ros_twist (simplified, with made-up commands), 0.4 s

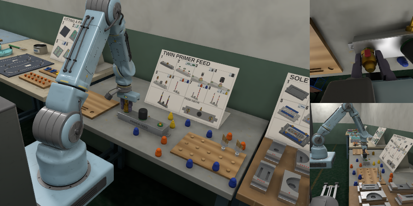R 501 108 57, 0 -1 -100, 7 -100 0, 30. Base. Camera -342 -562 662, 76 45 -47, 54 -84 7

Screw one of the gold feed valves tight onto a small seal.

twist: {linear: {x: 0.011, y: -0.002, z: 0.000}, angular: {x: -0.01, y: 0.00, z: -0.74}}
gripper: {position: 0.018}
cmd_vel: {linear: {x: 0.000, y: 0.000}, angular: {z: 0.000}}
